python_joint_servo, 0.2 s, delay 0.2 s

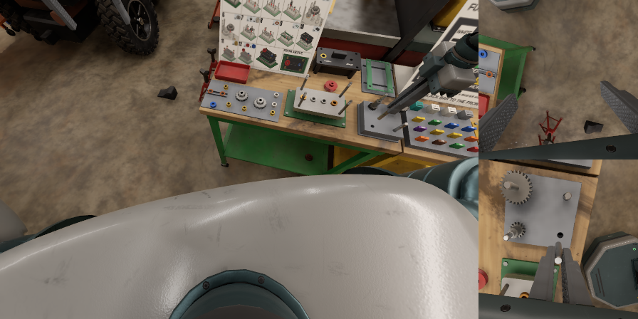R joints 93 99 -89 122 92 -93 -43, 360 -568 127, 0 0 -100, -91 41 0, 11. L joints 107 39 -88 85 -78 103 -133, 657 266 295, 0 0 -100, 0 100 0, 128. Torso joints 680. Head -10 69. Camera 109 -12 552, 35 -6 -93, -17 -98 0
right.servo_j([1.617, 1.730, -1.555, 2.126, 1.599, -1.626, -0.756])
right.gripper.move(0.011)
left.servo_j([1.859, 0.683, -1.537, 1.477, -1.365, 1.804, -2.320])
left.gripper.move(0.128)
torso.move(0.680)
head.move(-0.176, 1.201)

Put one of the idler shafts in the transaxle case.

right.servo_j([1.653, 1.571, -1.460, 2.099, 1.672, -1.737, -0.617])
right.gripper.move(0.000)
left.servo_j([1.859, 0.683, -1.537, 1.476, -1.366, 1.804, -2.320])
